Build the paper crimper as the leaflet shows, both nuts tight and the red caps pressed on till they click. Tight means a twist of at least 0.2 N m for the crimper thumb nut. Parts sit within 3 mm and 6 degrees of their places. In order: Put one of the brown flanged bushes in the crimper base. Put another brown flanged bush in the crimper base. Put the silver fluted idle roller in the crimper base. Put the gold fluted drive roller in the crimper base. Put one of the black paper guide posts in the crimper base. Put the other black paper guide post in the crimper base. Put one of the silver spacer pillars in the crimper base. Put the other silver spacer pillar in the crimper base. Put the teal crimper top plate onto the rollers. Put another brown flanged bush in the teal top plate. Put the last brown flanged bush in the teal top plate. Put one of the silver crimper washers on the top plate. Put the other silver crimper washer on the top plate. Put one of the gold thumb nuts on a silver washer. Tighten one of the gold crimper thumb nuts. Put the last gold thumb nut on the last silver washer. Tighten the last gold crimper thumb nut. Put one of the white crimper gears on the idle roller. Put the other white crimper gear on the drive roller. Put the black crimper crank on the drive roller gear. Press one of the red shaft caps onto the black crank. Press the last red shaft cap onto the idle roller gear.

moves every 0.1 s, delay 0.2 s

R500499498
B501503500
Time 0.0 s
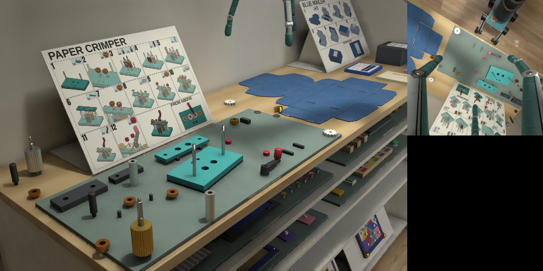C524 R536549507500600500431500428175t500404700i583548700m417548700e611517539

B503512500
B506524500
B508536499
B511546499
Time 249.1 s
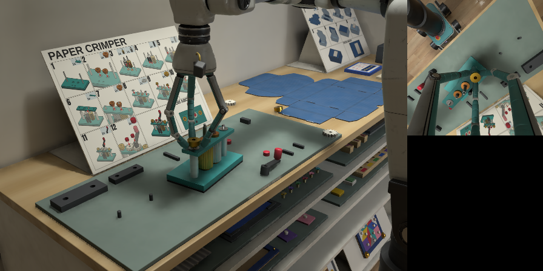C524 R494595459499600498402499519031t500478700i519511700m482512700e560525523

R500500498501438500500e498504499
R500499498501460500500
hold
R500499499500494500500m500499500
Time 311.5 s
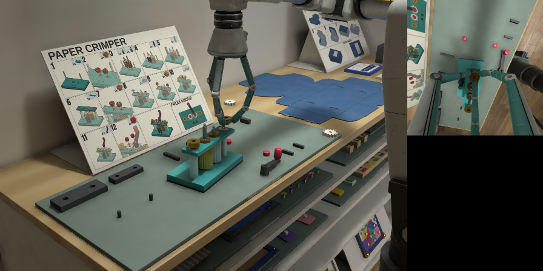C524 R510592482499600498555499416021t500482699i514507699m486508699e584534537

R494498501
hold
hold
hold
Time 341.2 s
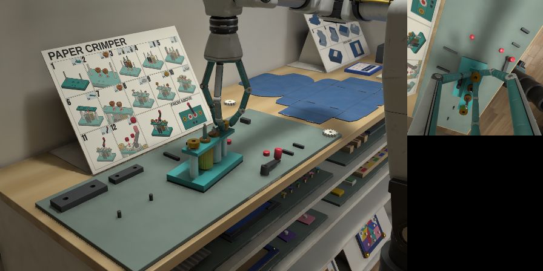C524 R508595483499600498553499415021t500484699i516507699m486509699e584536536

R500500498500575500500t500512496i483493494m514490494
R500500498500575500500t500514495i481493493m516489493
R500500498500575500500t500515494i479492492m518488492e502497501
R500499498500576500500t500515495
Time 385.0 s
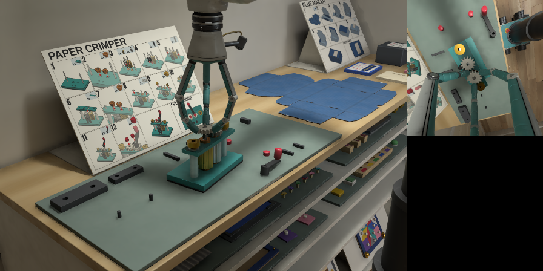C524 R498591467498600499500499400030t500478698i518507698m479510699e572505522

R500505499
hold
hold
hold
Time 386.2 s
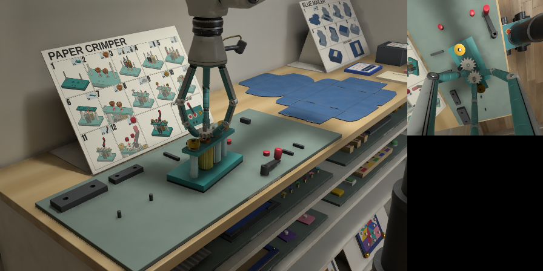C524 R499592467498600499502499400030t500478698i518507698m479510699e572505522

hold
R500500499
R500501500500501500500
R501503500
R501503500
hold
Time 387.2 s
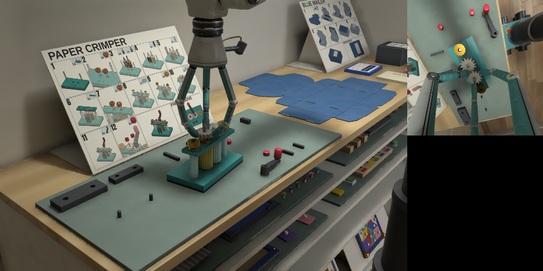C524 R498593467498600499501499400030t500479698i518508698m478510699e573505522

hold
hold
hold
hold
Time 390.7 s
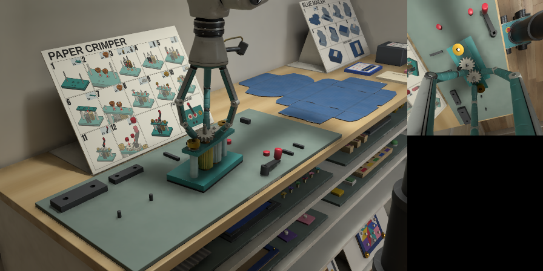C524 R499593466497600499500499400040t500474698i523510699m474513699e573506523

Rt500495501
hold
R501496500m501499500
R501486500t500498501
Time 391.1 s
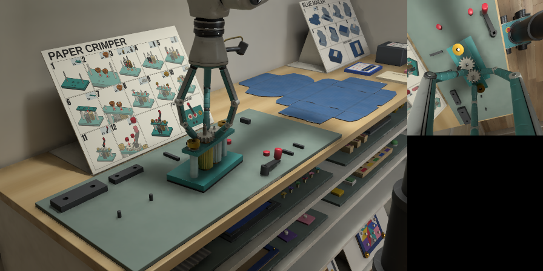C524 R499593466497600499500499400042t500472698i523510699m474513699e573506523

R505474500500502499500t500499500
R511465501499505499500t500502500i502502500m500501500
R516466500498512499500i502503500m500502500
R518475501497522499500i502504501
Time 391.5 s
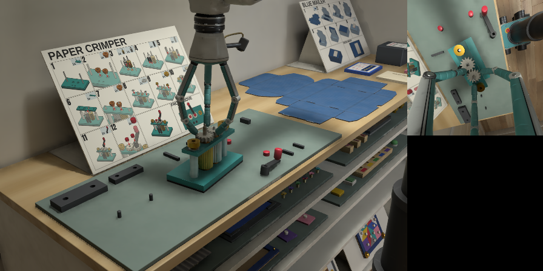C524 R499588467497600499499499400043t500470699i523510699m475512699e574503524

R519486501496530498500t500500501
R520495501495535497500
R522501501494536497500m500501500
R524506502494537498500t500499500e530511510
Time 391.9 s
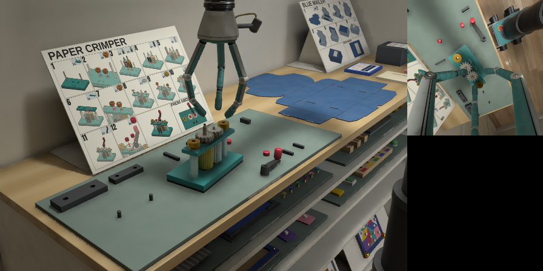C524 R506581468498600496474495404045t500471699i525514700m475514699e580502528

R526510502495537498500e533512510
R527512502495537498500e535513509
R528513501495537497500
R527513501494537498500
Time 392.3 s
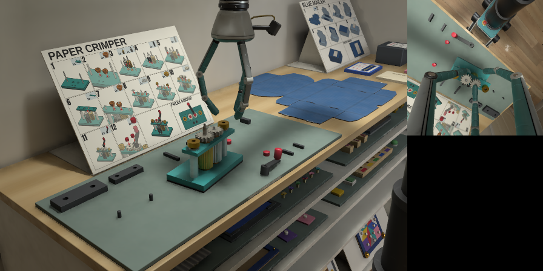C524 R514583469498599490437491423046t500470700i525514700m475515699e590506531

R527514501494537498500
R525514501495537498500
R523515501495537497500
R521516501495537497500
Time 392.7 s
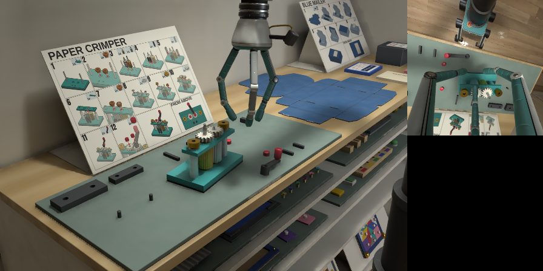C524 R523588469495599485411489457046t500470700i525514700m475515699e603512532

R520521501495533498500
R518529501497523499500
R515535501498514499500
R510535501e516513496
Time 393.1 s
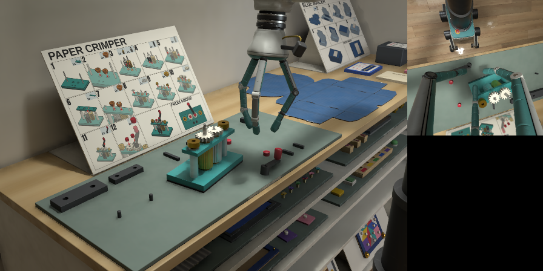C524 R530594470491598482401490496046t500470700i525514700m475515699e613518532

R505528500
R502517499
hold
hold
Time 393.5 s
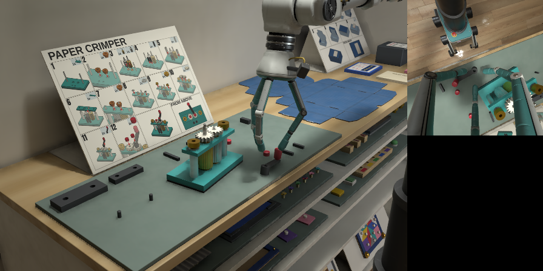C524 R534605471490598482400491505046t500470700i525514700m475515699e617522530

hold
hold
R499505496t500504500i497499500m503498500
R499512495t500507498i491495497m508495498
R499518494t500502500i498499500m501499500
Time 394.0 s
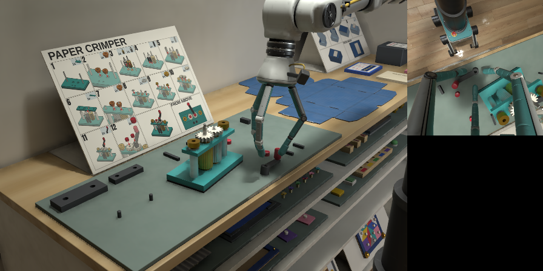C524 R534606471490598482401491504046t500470700i525514700m475515699e617522530

R499520495t500504499i495497499m504497499
R499520495t500511498i487493497m512493497
R499517495t500502500i498499500m502499500
R499512495t500496502i506503502m495503502
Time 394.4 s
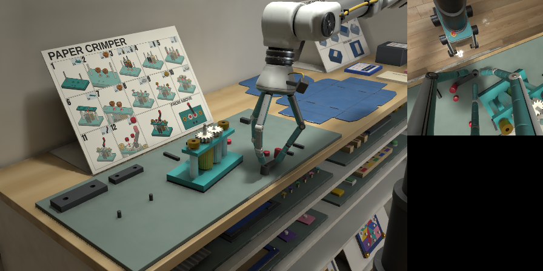C524 R533612469491598482400491504033t500476699i519511699m480511698e616526528

Rt500492502i510506503
Ri507504502
Ri502501500m499501500
hold
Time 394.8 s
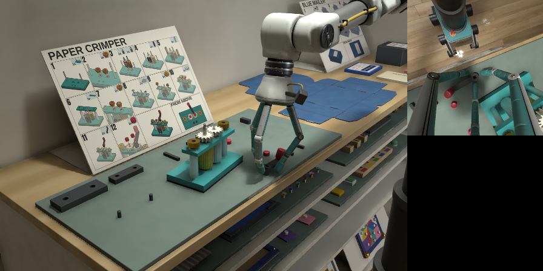C524 R533616468490598482400491504037t500475700i522512700m478512699e616528527

Ri499499499
Ri499500500
hold
hold
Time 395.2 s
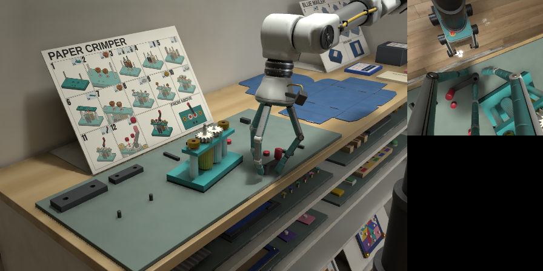C524 R533616468490598482401491504038t500475699i522513699m478513699e616528527

R500498499t500505500i496497500m504498500
R500496500
Rt500505500i496497500m504498500
Rt500505500i496498500m504498500
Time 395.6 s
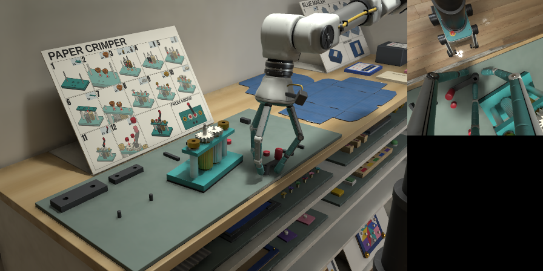C524 R533615468490598482401491504031t500479699i519511700m481511699e616528528

Rt500505500i496498500m504498500
Rt500505500i495498500m504498500
Rt500505500i496498500m504497500
Rt500505500i496497500m504497500
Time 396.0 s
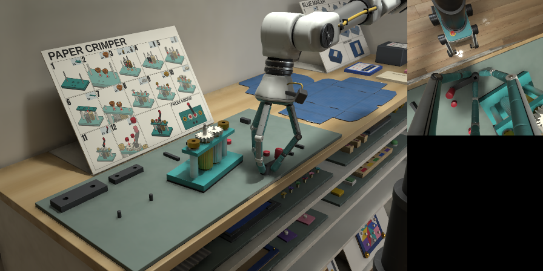C524 R533615469490598482401491504020t500484699i514508700m485509699e616527528

Rt500501500i499499500m500499500
Rt500506498i491495497m508495497
Rt500512495i484490493m516491493
Rt500517493i478487490m521488491
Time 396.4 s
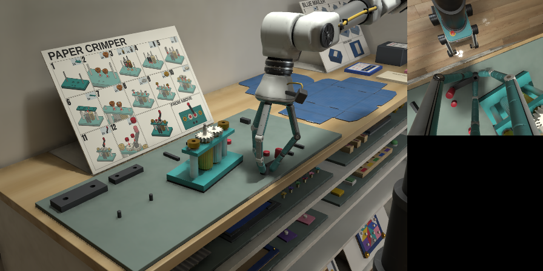C524 R533615469490598482401491504017t500486700i513508700m486508700e616527528

Ri479488491
Rt500514494
Rt500514495
R499494498
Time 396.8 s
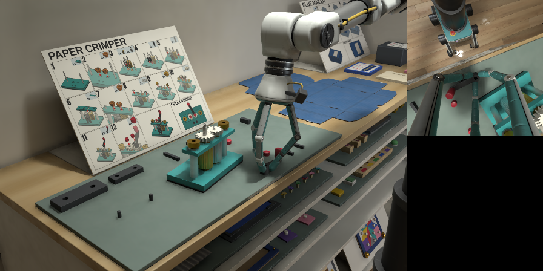C524 R533615469490598482401491504014t500489698i512507699m487508699e616527528

R497484498
R493473498501504500500
R487466498501513498500
R481464498502523496500e481492502
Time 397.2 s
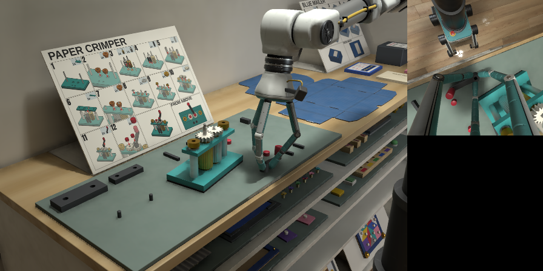C524 R532611468490598482401491505014t500488698i512507699m487508699e615526528

R475465498502531495500m521489491e473495499
R471466498503535495500e468497497
R470467497503537495500e465498494
R470465496503538495500
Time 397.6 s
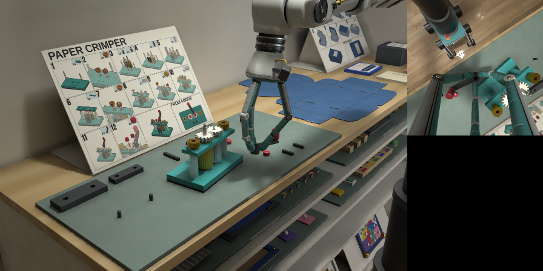C524 R525600468490599487406495535014t500488698i512507699m487508699e607525528

R469464496503538494500
R469464497503538494500
R470463498503538495500
R471464498503537495500
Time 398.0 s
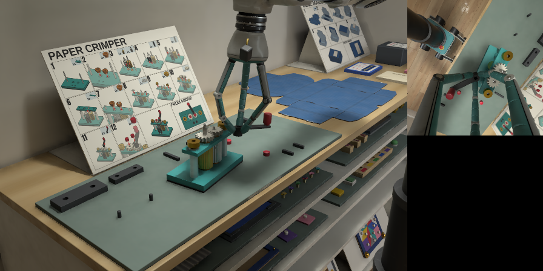C524 R515589468492600494429499571014t500488698i512507699m487508699e593524525

R472467499502537495500e463487490
R474474499502534495500e465478494
R478484499502528496500e472478496
R484496498502520497500e481486496
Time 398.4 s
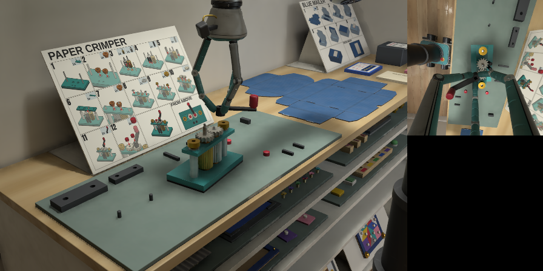C524 R506578468497600499464500593014t500488698i512507699m487508699e580520521

R491508497t500513496i479489491m522489491
R496513497
R499511498
hold
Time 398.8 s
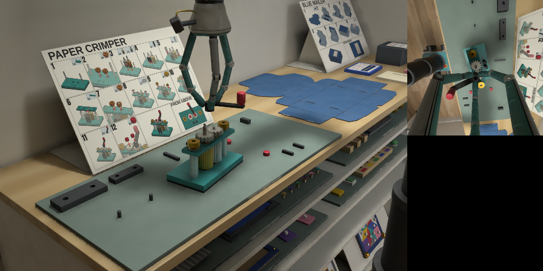C524 R502579467500600501481499598014t500488698i512507699m488508699e575517520

R500501499500500501500
hold
hold
R500499498
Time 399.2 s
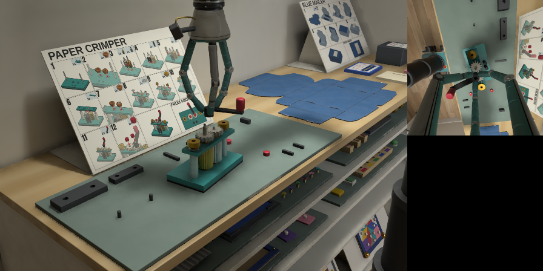C524 R502580467499600501481499598014t500488698i512507699m488508699e575518520

R499500497
R497502496
R496503496
R496504496
R496503496
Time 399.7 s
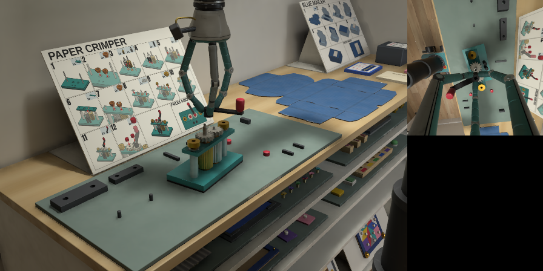C524 R502581467499600501481499598014t500488698i512507699m488508699e575518519

R496503496500499501500
R497504497i478489490m522490491
R499505498
R500506498500500500500
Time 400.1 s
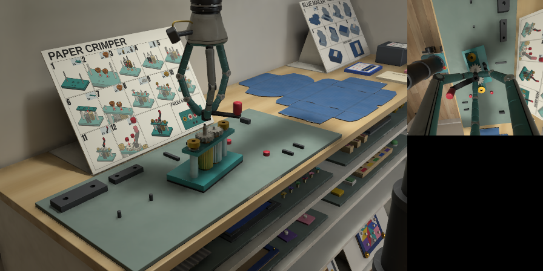C524 R500582466499600501481499598014t500488698i512507699m488508699e574519518

R500506498
R500506498
R500506498
R500506498
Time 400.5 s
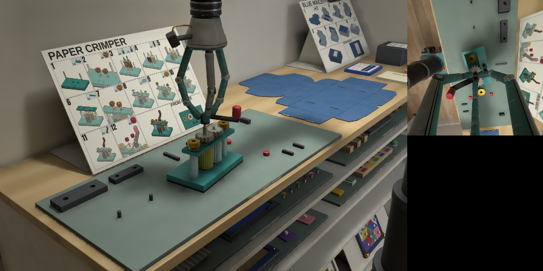C524 R500584466499600501480499598014t500488698i512507699m488508699e574520518

R500507498500499500500
R499507498
R499507498
R500506498500499500500
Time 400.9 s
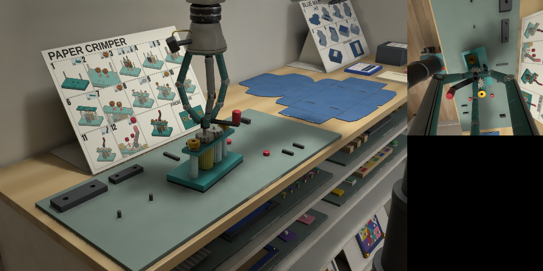C524 R500587466499600501480499598014t500488698i512507699m488508699e575521517

R500505498
R501505498
R501505499
R501504499
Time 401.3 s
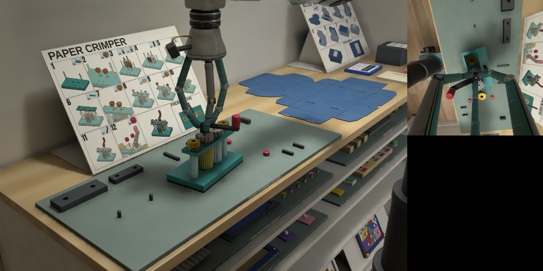C524 R500589466499600500479499598014t500488698i512507699m488508699e575522517

hold
hold
Rt500512496i478490490m523490490
hold
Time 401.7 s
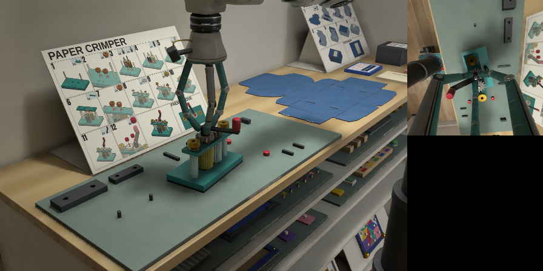C524 R500591466499600500479499598014t500488698i512507699m488508699e575523517

hold
Rt500507498i487494495m513494495
R500499498t500501500i499499500m501499500
Rt500499500i501500500m499500500
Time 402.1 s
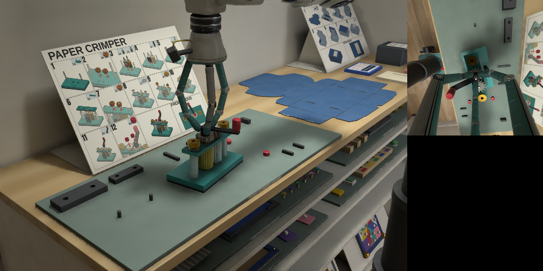C524 R500591466499600500479499598014t500488698i512507699m488508699e575523517

Rt500498500i501501500m499501500
Rt500498500i501501500m499501500
Rt500498500i502501500m498501500
Rt500492500i507504500m493504500
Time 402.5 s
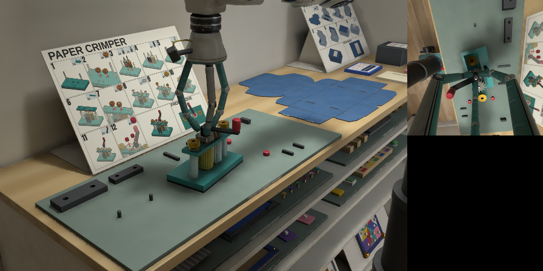C524 R500591466499600500479499598019t500486699i514508699m486509699e575523517

Rt500490500i507504500m493504500
Ri506503500m495502500
hold
Rt500499501
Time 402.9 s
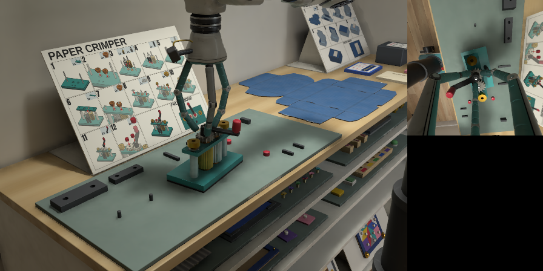C524 R500591466499600500479499598035t500477699i520512699m479513699e575523517

hold
R500495498
R500486498
R502473499
R506458501e500479510
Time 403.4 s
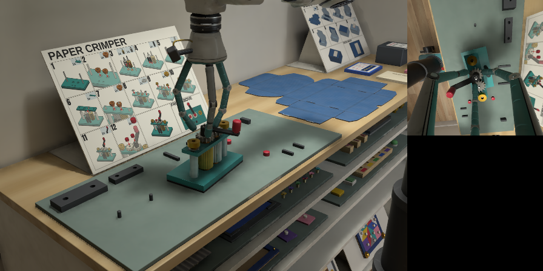C524 R500589466499600500479499598038t500475700i522513700m478512699e575523517

R517457508500497500500
R532470520500491500500
R546492531500487499500
R553511538500484499500
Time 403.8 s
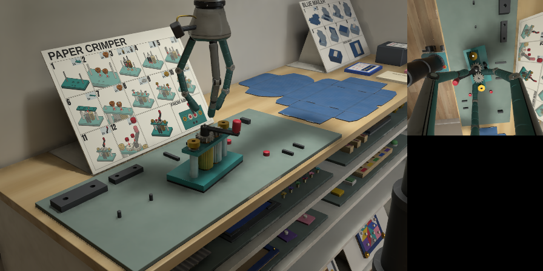C524 R504577468498600500476499597038t500475700i522513700m478512699e578516522

R554524538500484498500
R552532535500484498500
R548536531500485499500e561502514
R544540528500485499500
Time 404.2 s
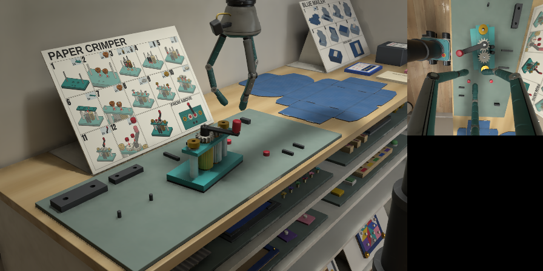C524 R522583481499600500459500591038t500475700i522513700m478512699e598517530

R537544523500488499500
R527548517500492499500
R517546510
R509539505
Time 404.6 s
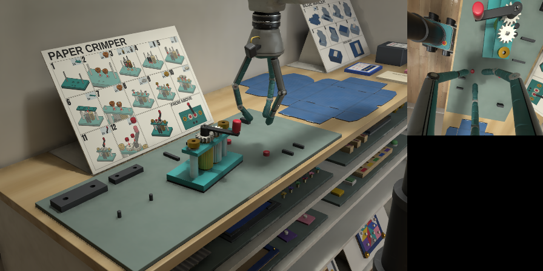C524 R535597490500600500446500584038t500475700i522513700m478512699e614519532

R505528501
R502516499
hold
hold
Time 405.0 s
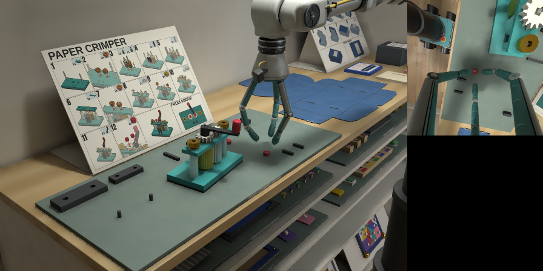C524 R537609492501600500445501584038t500475700i522513700m478512699e617523530

R500499499
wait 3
R499507498t500502500i498499500m501499500
R499515498t500507498i493496498m507496498
R499521498t500502500i498499500m502499500
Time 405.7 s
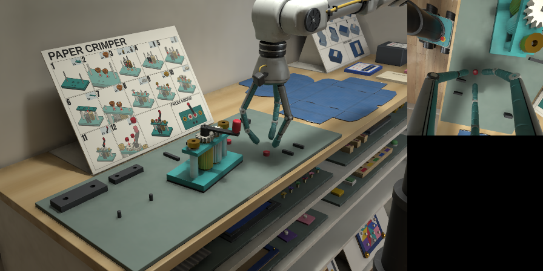C524 R537609492500600500445500584038t500475700i522513700m478512699e618524530

R500520498t500505499i495497499m505497499
R500514498t500498501i502501501m498501501e502503499
hold
hold
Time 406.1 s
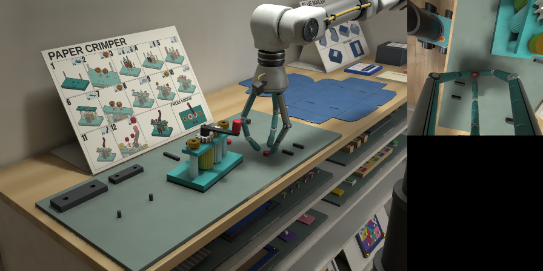C524 R537616491501600500445501584027t500480699i517510699m483510699e617527528

hold
hold
R500498499t500505500i496498500m504498500
hold
R500498499t500506500i496498500
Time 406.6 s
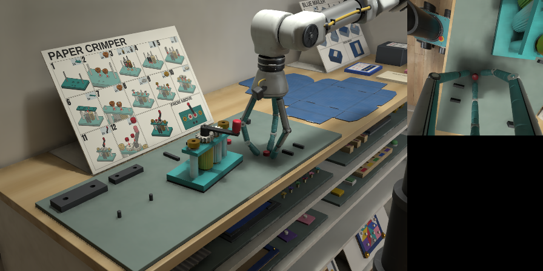C524 R537617491500600500445500584030t500479700i519511699m482511699e617526528

Rt500505500i496497500m504498500
Rt500505500i496497500
Rt500505500i496498500m504498500
Rt500505500i496498500m504498500
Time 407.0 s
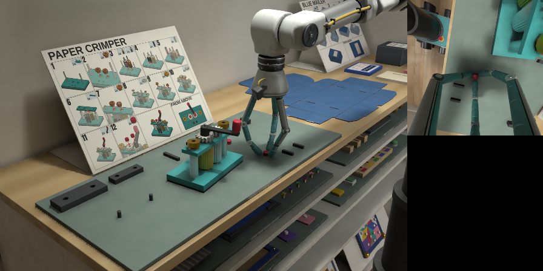C524 R537616491500600500445500584016t500487700i513507699m487508699e617526528

Rt500501500i499500500m504498500
Rt500504498i495497498m504497498
Rt500508497i490494496m509494496
Rt500512495i485491494m513492494
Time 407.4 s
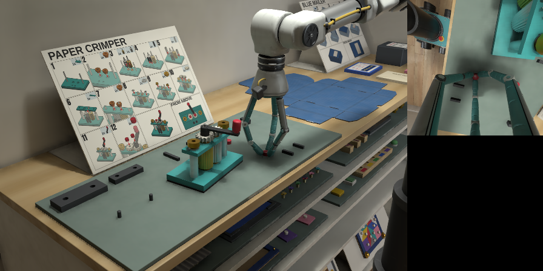C524 R537616491500600500445500584013t500489700i512507700m488507700e617526528

hold
Rt500509496
Rm514493494
Rt500508497i486492494
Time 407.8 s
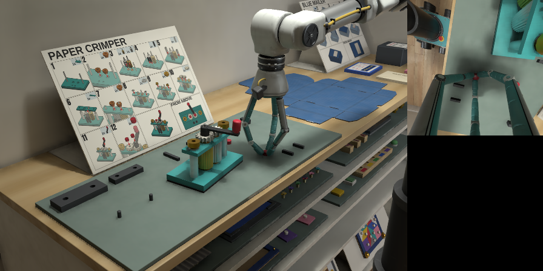C524 R537616491500600500445500584011t500491698i511506699m489506699e617526528

Rt500505499i492496497m508496497
Rt500501500i499500500m501500500
R501499499t500499500i501501500m499501500
Rt500499500i501501500m498501500
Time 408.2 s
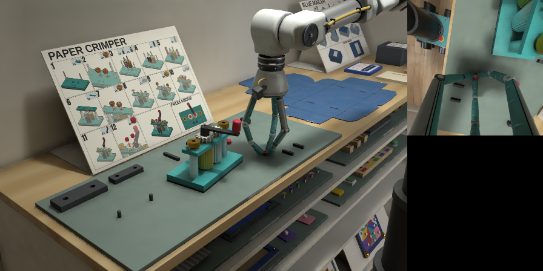C524 R537616491500600500445500584012t500490699i512506699m488507699e617526528

Rt500498500i501501500m498501500
Rt500498500i502501500m498501500
Rt500491500i506504500m493503500
Rt500491500m495503500
